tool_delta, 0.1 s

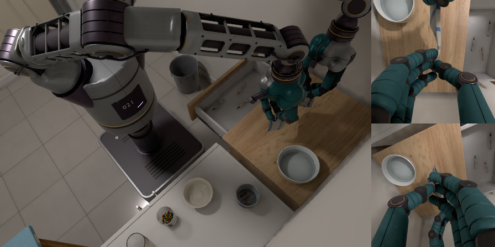R 221 864 512, 9 100 3, -36 0 93, 0, tips 0 -13 231, 37 2 232, 0 14 237, -37 -2 232. L 361 894 628, -18 97 -17, -66 1 75, 0, tips 0 12 232, 37 0 232, 0 -15 237, -37 0 232. Camera 1220, -13 86 49, 99 15 0

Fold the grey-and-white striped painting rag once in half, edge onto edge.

R480503518499499486501t500513494i500500500m500485494r500500500 L478497498500489500500t500486494i500501499m500515494r500501500
